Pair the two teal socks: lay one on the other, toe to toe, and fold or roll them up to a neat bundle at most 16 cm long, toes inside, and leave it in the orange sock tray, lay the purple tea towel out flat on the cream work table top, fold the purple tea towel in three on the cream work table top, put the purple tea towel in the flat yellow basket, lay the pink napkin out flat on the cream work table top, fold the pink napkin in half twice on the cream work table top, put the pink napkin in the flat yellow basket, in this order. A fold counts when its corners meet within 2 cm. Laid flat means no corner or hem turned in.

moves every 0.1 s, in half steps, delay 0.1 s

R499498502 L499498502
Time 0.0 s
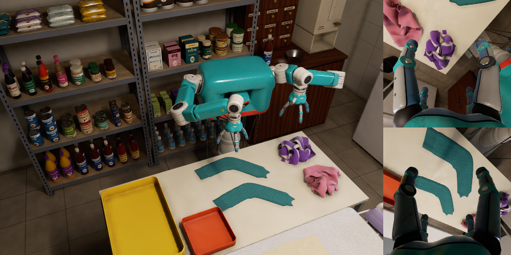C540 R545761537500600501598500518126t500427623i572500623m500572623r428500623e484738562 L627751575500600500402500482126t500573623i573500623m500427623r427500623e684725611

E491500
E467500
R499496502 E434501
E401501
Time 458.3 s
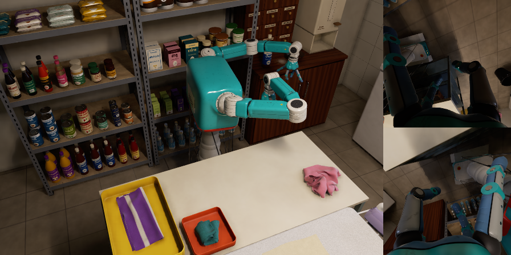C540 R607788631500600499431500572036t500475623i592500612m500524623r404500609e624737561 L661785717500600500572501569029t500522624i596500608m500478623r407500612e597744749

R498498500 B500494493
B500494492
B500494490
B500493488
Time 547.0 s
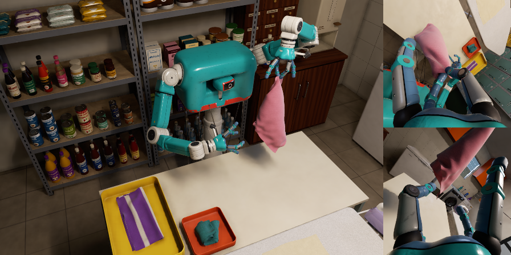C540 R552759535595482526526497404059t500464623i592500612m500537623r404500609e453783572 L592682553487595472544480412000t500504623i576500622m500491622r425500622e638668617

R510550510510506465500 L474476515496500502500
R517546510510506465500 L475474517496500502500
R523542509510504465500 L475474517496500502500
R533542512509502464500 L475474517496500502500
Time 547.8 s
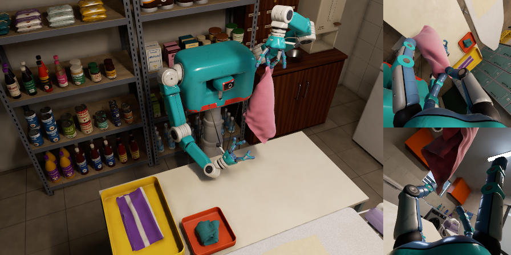C540 R565777539574434515519499402059t500464623i592500612m500537623r404500609e484790587 L582673559485593467545477414000t500504623i576500622m500491622r425500622e634662618

R529512511505502484500 L488488509
R514504505
L496494502
hold
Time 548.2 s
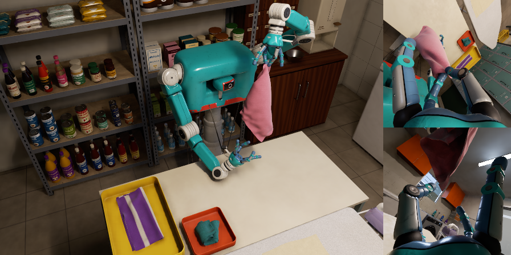C540 R569779540569429513518500402059t500464623i592500612m500537623r404500609e491787586 L580671560484593466545476414000t500504623i576500622m500491622r425500622e633662619

hold
hold
E499502
E491515
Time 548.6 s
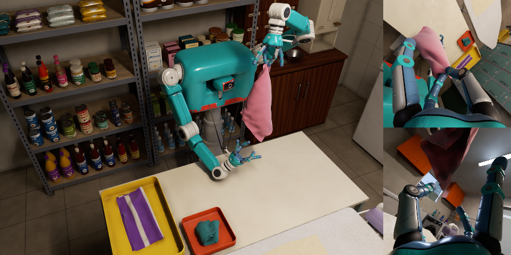C540 R569779540569429513518500402059t500464623i592500612m500537623r404500609e490787586 L580671560484593466545476414000t500504623i576500622m500491622r425500622e633662619

E482530
E478535
E484526
hold
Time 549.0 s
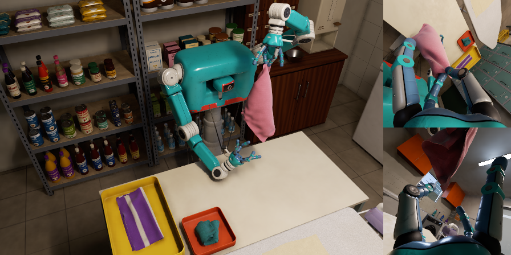C540 R569779540569429513518500402059t500464623i592500612m500537623r404500609e490787586 L580671560484593466545476414000t500504623i576500622m500491622r425500622e633662619

hold
hold
hold
hold
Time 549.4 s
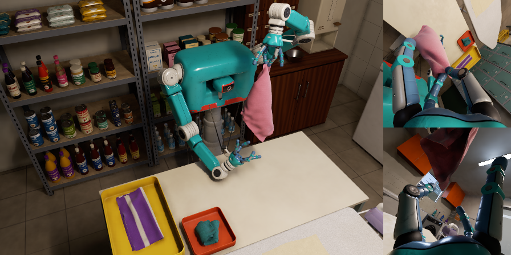C540 R569779540569429513518500402059t500464623i592500612m500537623r404500609e490787586 L580671560484593466545476414000t500504623i576500622m500491622r425500622e633662619

hold
hold
hold
R509488505500498500500t500506500m500495500
R517480506
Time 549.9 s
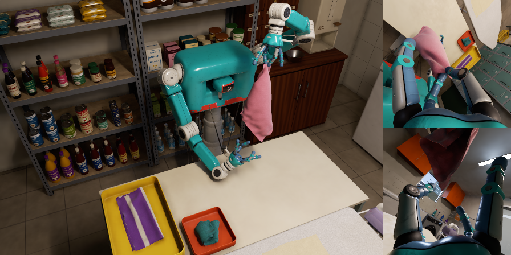C540 R569779540569429513518500402059t500464623i592500612m500537623r404500609e490787586 L580671560484593466545476414000t500504623i576500622m500491622r425500622e633662619

R525472508500496500500t500506500m500495500
R531468510500496500500t500502499
R533466511500496500500t500505498i503500497m500492498r501500501e511492493
R533466511500496500500t500501500i504500496m500497500r500500499
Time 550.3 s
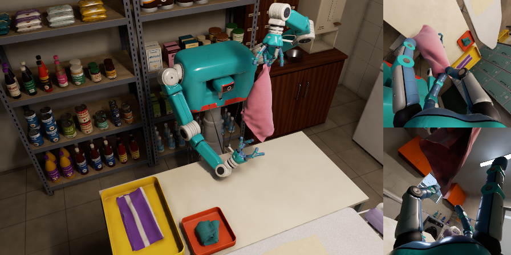C540 R575773542569429515521500402047t500470623i592500612m500531623r404500609e494786586 L580671560484593466545476414000t500504623i576500622m500491622r425500622e633662619

R531466510500494500500t500504499i503500497m500495498r501500500e509492489
R530466512t500498501i504500496m500501501r499500499
R522472506500498500500t500499501i503500497r498500498e505492489
R516478505500498500500m500502501r498500498 L498496503
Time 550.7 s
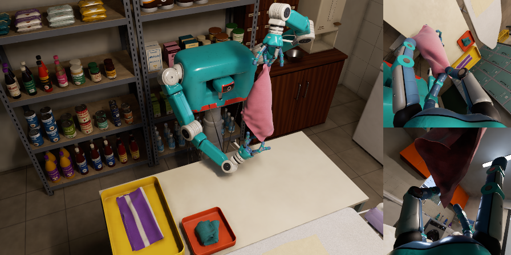C540 R582767544568429517524500403042t500472623i592500612m500527623r406500611e495784584 L580671560484593466545476414000t500504623i576500622m500491622r425500622e633662619

R508488502500498500500r497500497
Rr498500498
Rr498500498
hold
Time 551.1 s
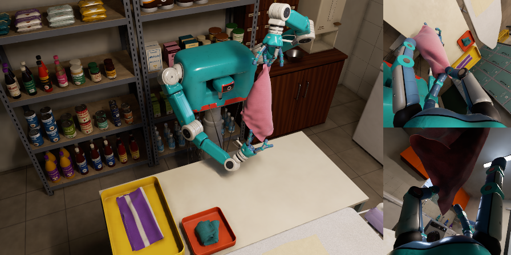C540 R583765544568429518525500403044t500471623i591500613m500529623r407500611e496783583 L580671560484593466545476414000t500504623i576500622m500491622r425500622e633662619

Rr498500498
Rt500506500i505500496m500495500r496500496
R497500501
Rt500506500m500495500
Rt500506500m500495500
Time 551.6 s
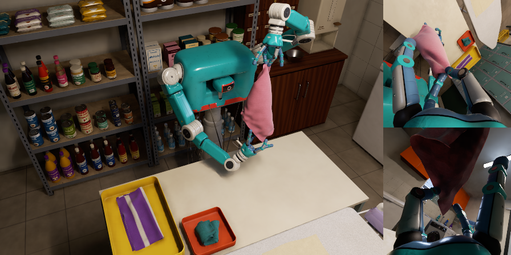C540 R583765544568429518525500403035t500477623i595500610m500525623r408500612e496783583 L580671560484593466545476414000t500504623i576500622m500491622r425500622e633662619

Rt500506500m500495500
Rt500506500m500495500
Rt500506500m500495500
Rt500506500m500494500
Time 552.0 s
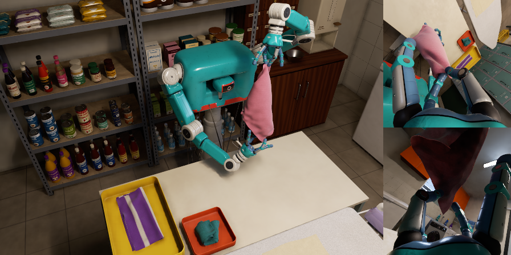C540 R583765544568429518525500403022t500484623i596500609m500520623r408500612e496783583 L580671560484593466545476414000t500504623i576500622m500491622r425500622e633662619

Rt500506500m500494500
Rt500506500m500494500
Rt500506500m500494500
Rt500506500m500494500
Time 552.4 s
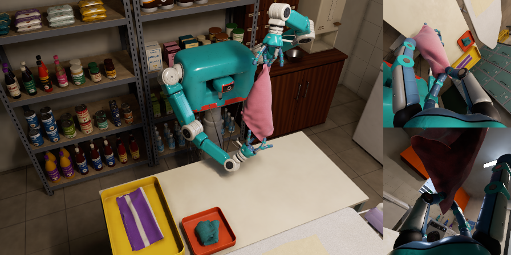C540 R583765544568429518525500403008t500491624i596500609m500513624r408500612e496783583 L580671560484593466545476414000t500504623i576500622m500491622r425500622e633662619

Rt500506499m500494499
Rt500504499m500494499
Rt500506499m500494499
Rm500492500
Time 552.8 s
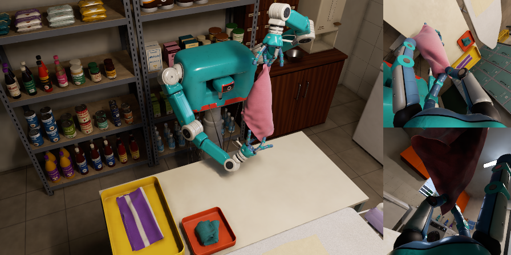C540 R583765544568429518525500403000t500496624i596500609m500509624r408500612e496783583 L580671560484593466545476414000t500504623i576500622m500491622r425500622e633662619

Rm500491501
Rt500507496m500490495r497500497
Rt500511494i498500502m500484489r499500499
Rt500513493i494500505m500482487r502500502
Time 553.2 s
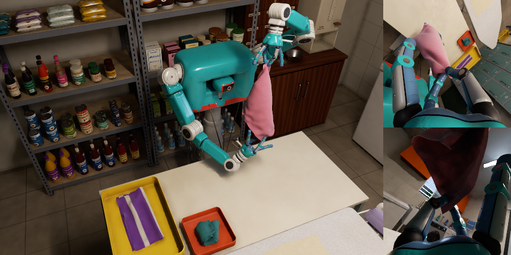C540 R583765544568429518525500403000t500497625i596500609m500508628r408500612e496783583 L580671560484593466545476414000t500504623i576500622m500491622r425500622e633662619

Ri493500506r504500503
Ri494500505r504500503
Ri495500504r504500503
Ri495500503r504500503
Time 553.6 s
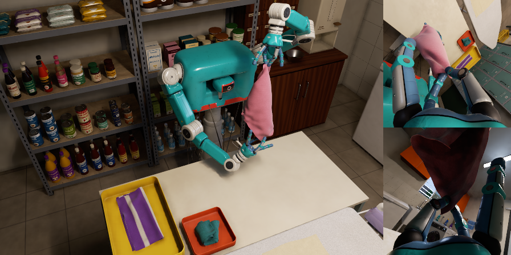C540 R583765544568429518525500403000t500501623i589500614m500510627r412500615e496783583 L580671560484593466545476414000t500504623i576500622m500491622r425500622e633662619

Rr503500502
Ri498500501
R496494500498500503500i495500503 L503498502
R489490498497500510500i494500503 L513502506499500502500
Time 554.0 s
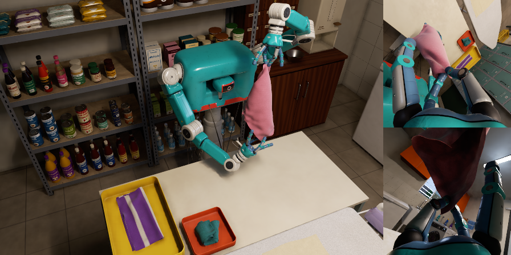C540 R583765544568429518525500403000t500501623i585500617m500510627r417500619e495784583 L580671560484593466545476414000t500504623i576500622m500491622r425500622e634662619

R480486495494500517500 L521506508499500506500
R473480491491500527500i496500502 L531510510499502509500
R468474487489500533500i496500502 L536514510501502510500
R465470488491500534500 L538516511501502510500
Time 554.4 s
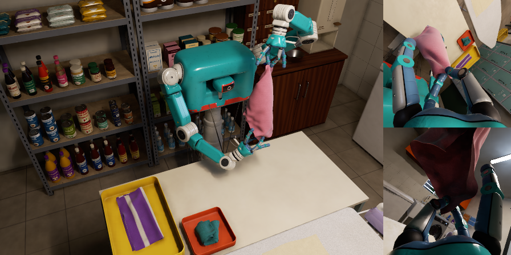C540 R579763542579442521525499403000t500501623i578500621m500510627r418500619e483787581 L586674561480592466545478414000t500504623i576500622m500491622r425500622e641666622

R466468491491500534500 L536518510498502511500
R467468492488500535500 L537522513498502511500
R470466491488500535500 L537524513500502512500
R471466490488500535500 L536522510501502510500
